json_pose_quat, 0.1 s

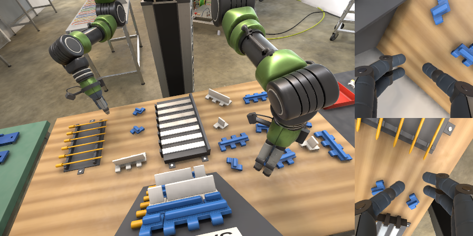R 458 -182 122, -6 -7 -100, -68 -73 9, 27, tips 0 -22 145, 12 21 146, -12 21 146. L 647 395 143, 33 -10 -94, -75 57 -33, 25, tips 0 22 146, 12 -21 147, -12 -21 147. Base. Camera 856 229 576, -62 -17 -77, -15 98 -10
{"right": {"position": [0.458, -0.182, 0.122], "rotation": [0.042, 0.930, -0.364, -0.015], "gripper": 0.027, "thumb": [0.000, -0.022, 0.145], "index": [0.012, 0.021, 0.146], "middle": [-0.012, 0.021, 0.146]}, "left": {"position": [0.647, 0.395, 0.143], "rotation": [0.125, -0.445, 0.878, -0.122], "gripper": 0.025, "thumb": [0.000, 0.022, 0.146], "index": [0.012, -0.021, 0.147], "middle": [-0.012, -0.021, 0.147]}, "base": [0.000, 0.000, 0.000]}

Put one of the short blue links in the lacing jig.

{"right": {"gripper": 0.026}, "left": {"position": [0.634, 0.383, 0.127], "rotation": [0.094, -0.355, 0.923, -0.115], "gripper": 0.026}}
